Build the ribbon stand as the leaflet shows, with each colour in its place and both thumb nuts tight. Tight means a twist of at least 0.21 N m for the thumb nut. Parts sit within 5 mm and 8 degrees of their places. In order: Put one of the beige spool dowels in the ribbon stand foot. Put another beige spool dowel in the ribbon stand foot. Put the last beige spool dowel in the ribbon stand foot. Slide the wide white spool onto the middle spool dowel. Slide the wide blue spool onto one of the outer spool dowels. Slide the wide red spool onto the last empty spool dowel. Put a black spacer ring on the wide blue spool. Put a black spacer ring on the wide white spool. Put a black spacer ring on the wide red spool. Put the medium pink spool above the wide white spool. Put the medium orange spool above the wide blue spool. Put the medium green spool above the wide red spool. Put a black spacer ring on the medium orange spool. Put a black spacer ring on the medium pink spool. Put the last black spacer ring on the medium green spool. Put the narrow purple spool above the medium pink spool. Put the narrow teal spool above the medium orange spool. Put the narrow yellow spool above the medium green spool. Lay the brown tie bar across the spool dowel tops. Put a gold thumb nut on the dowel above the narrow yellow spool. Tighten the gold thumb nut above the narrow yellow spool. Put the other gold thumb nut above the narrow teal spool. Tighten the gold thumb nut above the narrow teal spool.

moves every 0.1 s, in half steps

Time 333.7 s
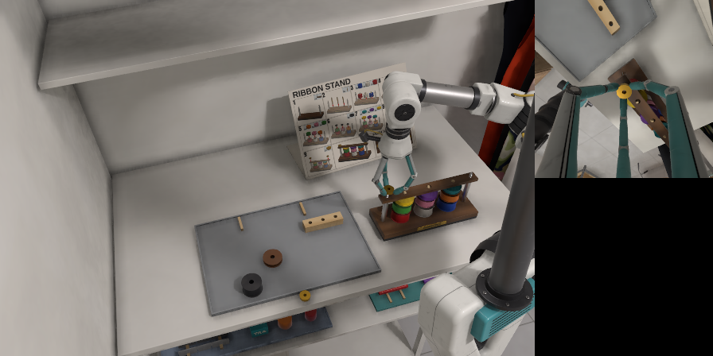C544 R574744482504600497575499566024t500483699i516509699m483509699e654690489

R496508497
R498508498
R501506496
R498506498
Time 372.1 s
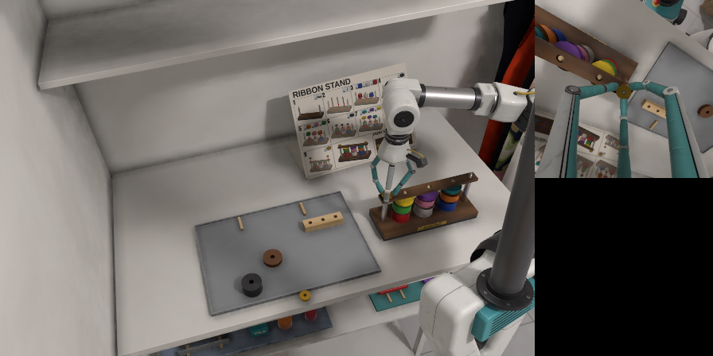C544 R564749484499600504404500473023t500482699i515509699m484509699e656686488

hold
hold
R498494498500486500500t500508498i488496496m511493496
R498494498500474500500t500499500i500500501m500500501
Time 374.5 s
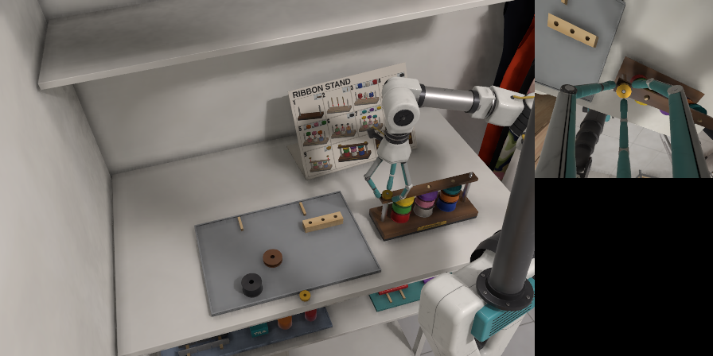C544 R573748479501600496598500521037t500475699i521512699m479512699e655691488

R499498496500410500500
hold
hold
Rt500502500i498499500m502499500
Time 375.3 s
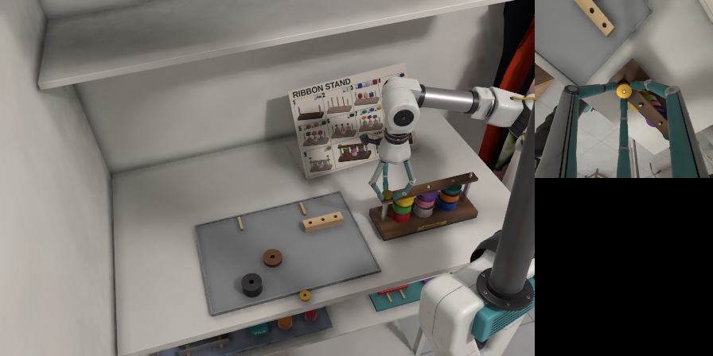C544 R574748481503600497582500557027t500481699i517510700m483510700e654692489

Rt500504500i499500500m499500500
Rt500502499i496498499m504498499
Rt500508497i488493496m512493496
R500498498t500514495i481488492m520489492
Rt500516494i479488491m521488491
Rt500515495m521490492
hold
Ri480488492
R500496498502512500500
R500496498502532500500
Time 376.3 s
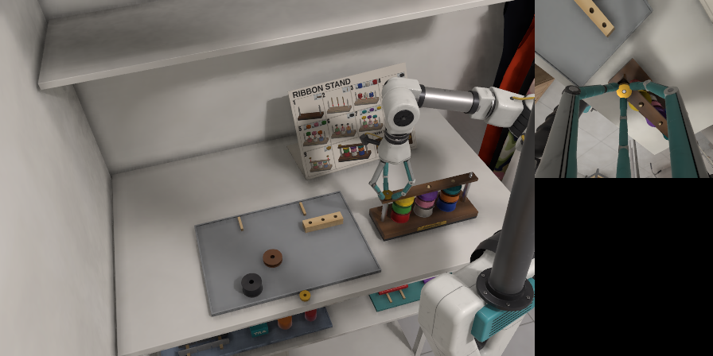C544 R574748481503600497583500556023t500483698i516509699m484508699e655692489

R498496498500554500500
R498498498500566500500
R498498498500570500500
R500496498500572500500e509494497
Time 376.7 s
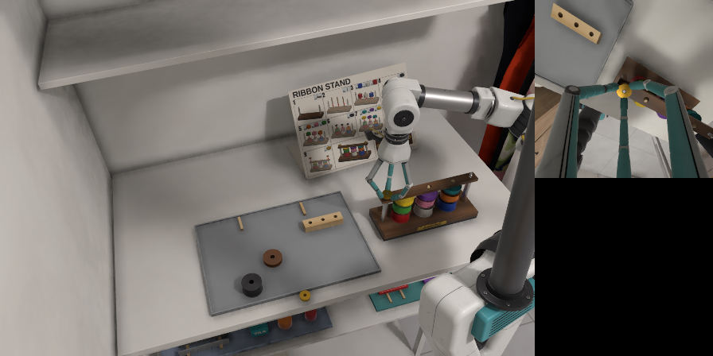C544 R573748480502600496595500531023t500483698i516509699m485509699e655692489

R500496498500572500500
R500496500500572500500
R500496498500572500500
R500496498500572500500i478490492m519489493
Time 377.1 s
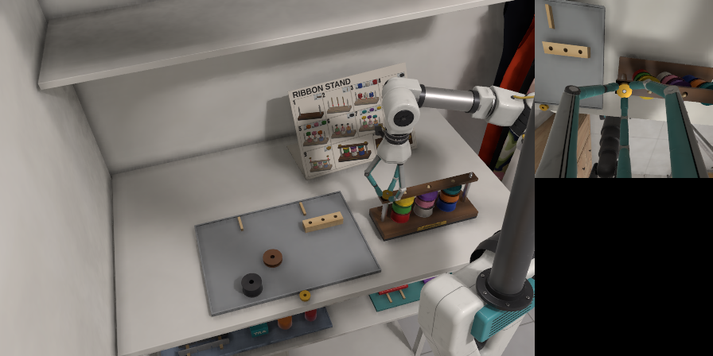C544 R572748478500600496599500485023t500483698i517508699m485510699e655691488

R500496498500572500500
R500496498500572500500i477492492m517487493
R502496498500572498500
R502496498500572498500e509490497
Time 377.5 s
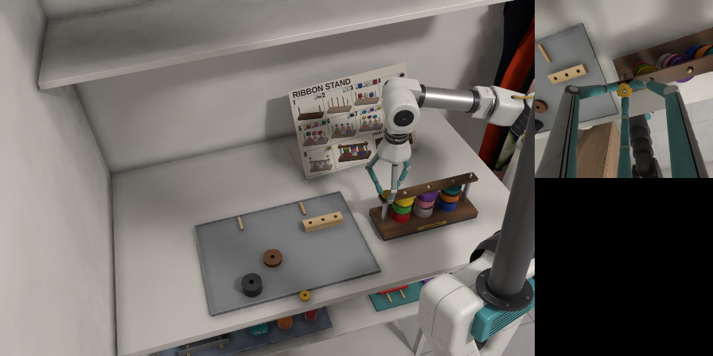C544 R569748477498600496585500447023t500483698i518507699m487511699e655691488

R502496498500564498500i475494491m515486493
R504496499500550500500
R503498496500536500500i475496491m515482492
R499496494500528500500i477499492m516480492
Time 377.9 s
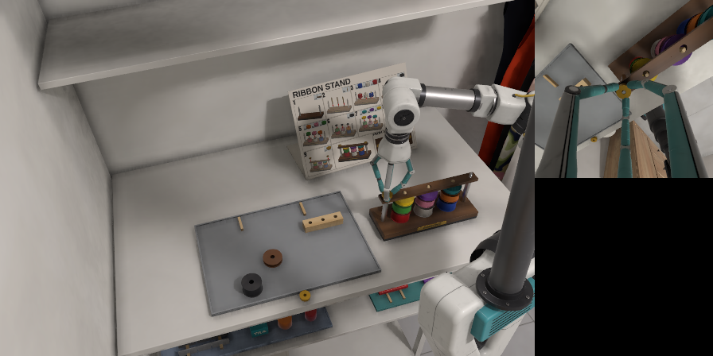C544 R568748477497600497565500424022t500483698i516504698m486513699e656689488

R499496494500526500500i477501493m515480492
R499496496500524500500i476502493m514479492
R499496496500524500500i476503493m514477492
R497496495500524500500i475504493m513476492
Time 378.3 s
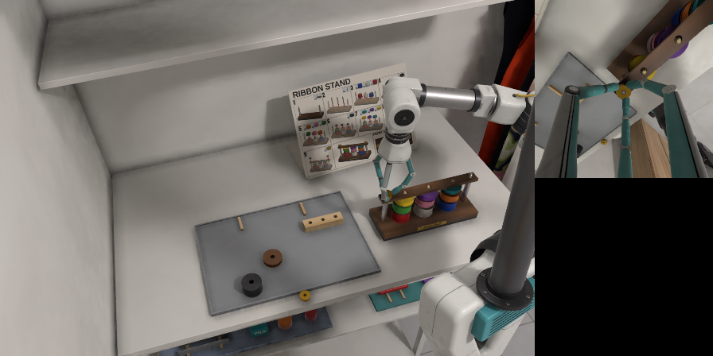C544 R568748477497600497555500416022t500483698i516503698m486513699e656689488

R497496493500524500500i475505493m512475492
R497496493500526500500
R497496493502526500500
R497496495500526500500
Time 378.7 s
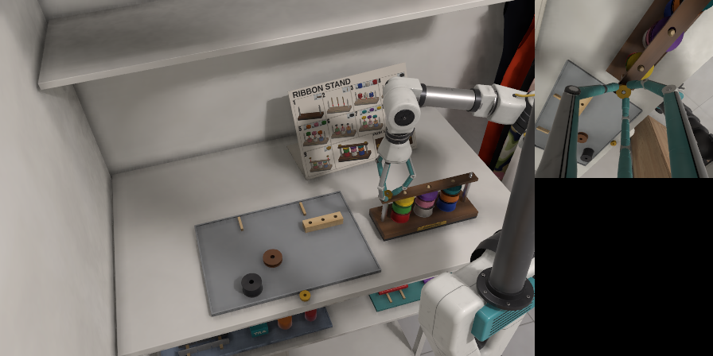C544 R567748477496600498542500409022t500483698i516503698m486513699e655689488

R499498496500496500500
hold
hold
hold
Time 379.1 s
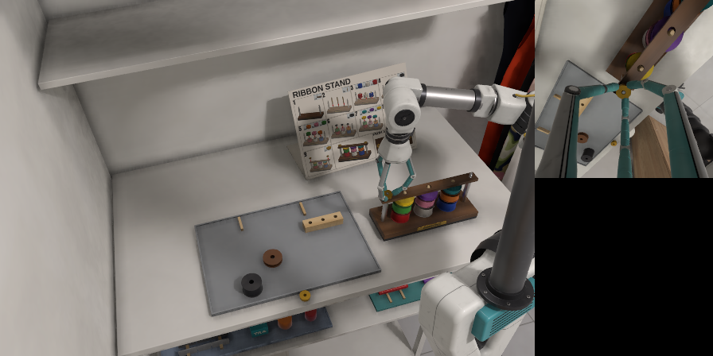C544 R567748477496600498543500410022t500483698i515504698m485512699e655689488

hold
R499496496500472500500t500510497i484501495m510484494
R499496496500450500500t500503499i495501499m503495499
R497496495500450500500t500499500i501500500m500501500
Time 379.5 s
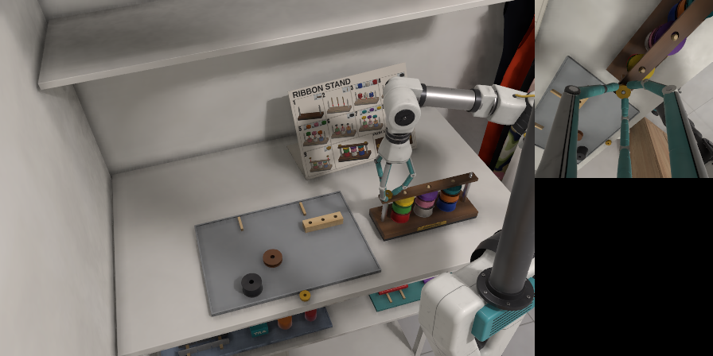C544 R568748477497600497553500415023t500482698i515504698m484512699e655689488

Rt500499500i501500500m500501500
Rt500499500i502501500m499502500
R498498498t500498500i501501500
Rt500494500i506505500m495503500
